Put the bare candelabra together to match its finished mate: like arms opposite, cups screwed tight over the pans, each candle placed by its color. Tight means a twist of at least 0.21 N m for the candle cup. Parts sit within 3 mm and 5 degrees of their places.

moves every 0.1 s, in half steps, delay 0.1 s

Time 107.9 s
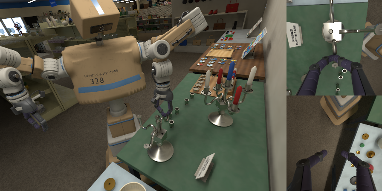C531 R376593360500600499592499460036t500473646i500526646e327513381 L511610383500600500417500556000t500505644i500496646e549518415

Lt500488495i500524487
Lt500492497i500518491
Lt500494497i500515493
Lt500492496i500516492
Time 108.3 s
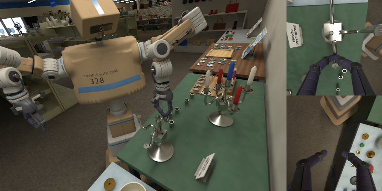C531 R376593360500600499592499460036t500473646i500526646e327513381 L511610382500600500417500557000t500506645i500496647e549518415

Lt500491495i500516491
L499498501t500490495i500518490
L497498500t500489495i500519490
Lt500488495i500521489
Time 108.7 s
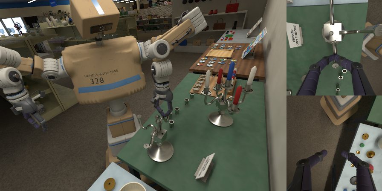C531 R376593360500600499592499460036t500473646i500526646e327513381 L511610382500600500418500557000t500507645i500496647e549518415

L499498499t500487494i500522488
L499498499i500523487
L499498499t500486493i500525486
L497498500
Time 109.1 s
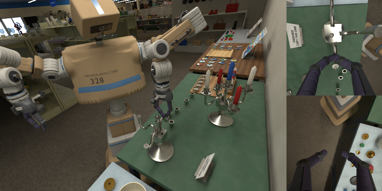C531 R376593360500600499592499460036t500473646i500526646e327513381 L510610381500600500417500556000t500507645i500496647e548518415

L497498500t500484492i500527484
L497498500t500484491
L499498499t500483491i500529482
L499498499t500482490i500530481
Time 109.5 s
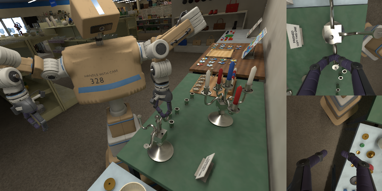C531 R376593360500600499592499460036t500473646i500526646e327513381 L510610381500600500417500557000t500507645i500496647e548517414

L497498500t500481490i500531480
L497498500t500486493i500525486
Lt500490495i500519490
L499498499t500494497i500513494
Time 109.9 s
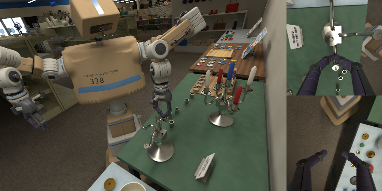C531 R376593360500600499592499460036t500473646i500526646e327513381 L510610380500600500417500556000t500507645i500496647e547517414

Lt500496498i500510495
Lt500495498i500511495
L499498501t500493497i500513494
Lt500495498i500510495
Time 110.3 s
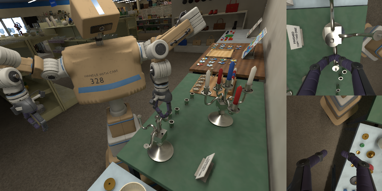C531 R376593360500600499592499460036t500473646i500526646e327513381 L509610380500600500417500556000t500508646i500496647e547517414

Li500511495
L500498503t500494497i500512494
Lt500493497i500513493
L500500503t500492497i500515493
L499502501t500491496i500516492
L499504501t500490496i500517491
L499506501t500489495i500518490
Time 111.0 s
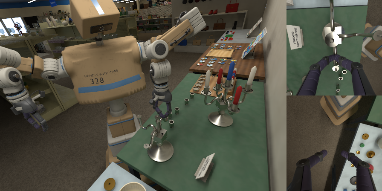C531 R376593360500600499592499460036t500473646i500526646e327513381 L509610380500600500417500556000t500508646i500496647e547518413

L500498503i500520490
Lt500488494i500521488
Lt500487494i500522488
Li500523487
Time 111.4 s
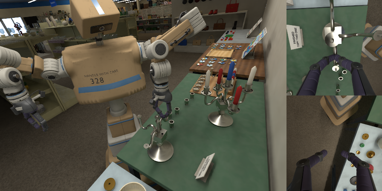C531 R376593360500600500592499460036t500473646i500526646e327513381 L509610380500600500417500556000t500507645i500496647e547518413

Lt500486493i500524486
Lt500485492i500525485
Lt500484492i500526484
L499498501t500483491i500527483
Li500529482
L499500499t500482490i500530481
Lt500481490i500531480
L499500499t500480489i500532479
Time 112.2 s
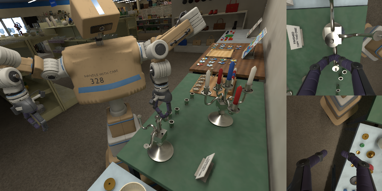C531 R376593360500600499592499460036t500473646i500526646e327513381 L509610380500600500417500556000t500507645i500496647e547518413

Li500533478
L500500500t500479488i500534477
L500500500i500534476
L499498499t500477487i500535475
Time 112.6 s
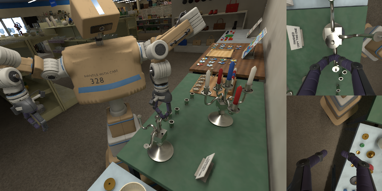C531 R376593360500600499592499460036t500473646i500526646e327513381 L509610379500600500418500557000t500507645i500496647e546518413

L499498499t500480489i500532478
L500500500t500484491i500527483
Lt500489494i500521488
Lt500493497i500515492
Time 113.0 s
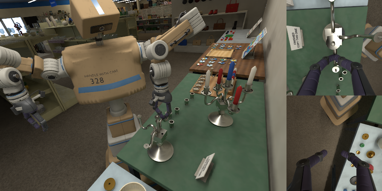C531 R376593360500600499592499460036t500473646i500526646e327513381 L509610379500600500418500557000t500506645i500496647e546518413

Lt500496499i500510496
Li500510495
Lt500494498i500511495
Lt500493497i500513494
Lt500492496i500514493
Li500515492
Lt500491495i500517491
L500500503t500490495i500518490
L499502501i500519490
L499504501t500489495i500520489
